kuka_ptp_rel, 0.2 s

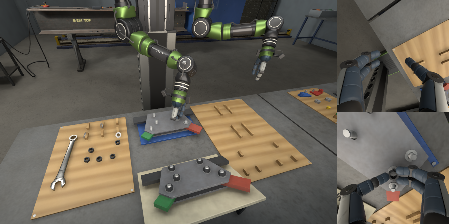R joints -37 4 78 -40 -75 -95, 454 -28 47, 0 0 -100, -77 63 0, 12, tips 0 -15 128, 12 14 130, -12 14 130. L joints 52 -6 108 40 -97 101, 349 452 164, -1 0 -100, 83 -56 0, 55, tips 0 37 146, 12 -35 146, -12 -36 146. Torso joints 843. Base. Camera 969 -243 537, -74 24 -63, 28 96 4

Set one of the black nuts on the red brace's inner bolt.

R: PTP_REL {A1 0.06, A2 0.03, A3 -0.42, A4 -0.07, A5 0.34, A6 0.21}
R: GRIP(9.0)
L: GRIP(55.5)
